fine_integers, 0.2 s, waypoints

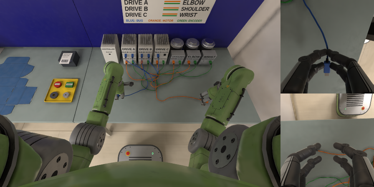R 394 -394 995, 2 0 -100, 1 100 0, 28, tips 18 -22 147, 18 22 147, -18 22 147, -18 -22 147. L 463 130 940, 0 2 -100, -100 -7 0, 0, tips 19 3 146, 18 -6 148, -18 -13 146, -18 13 146. Base. Head 0 62. Camera 97 -1 1649, 47 0 -88, 0 -100 0
39417,-39426,99494,84,31228,6,2840,1822,-2196,14676,1842,2244,14666,-1842,2229,14655,-1842,-2227,14653,46252,13008,94015,-22900,21343,202,0,1879,272,14568,1842,-569,14798,-1842,-1310,14604,-1842,1288,14591,0,0,0,21,10801

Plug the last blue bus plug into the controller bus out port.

39244,-39458,99547,83,31226,-13,2797,1820,-2221,14669,1842,2247,14636,-1842,2257,14652,-1842,-2240,14637,46082,12967,94094,-22913,21328,205,54,1862,-2725,12467,1842,4068,10942,-1842,3047,11534,-1842,-3066,11538,733,126,1,25,10794
